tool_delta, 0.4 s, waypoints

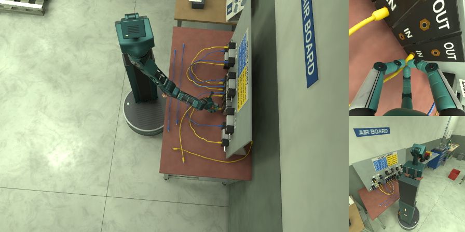R 391 2066 725, 73 68 -9, 23 -37 -90, 7, tips 0 -13 152, 9 5 151, -10 6 152. Base. Camera 2122, 3 95 30, 100 -3 0

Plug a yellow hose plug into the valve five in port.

R500500500500500500511t500496500i506504501m495503501 B500500500
